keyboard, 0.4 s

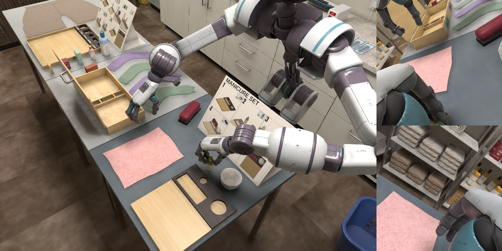R -160 890 879, 0 100 0, -82 0 -57, 66, tips 21 15 153, 30 101 155, 6 101 155. L 125 968 704, 0 100 0, 88 0 -47, 20, tips 21 -35 153, 30 -74 155, 6 -77 155. Base. Camera 1064, 2 73 68, 100 -3 0

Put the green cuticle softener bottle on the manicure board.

L> a22 f7 s43 e1 x15
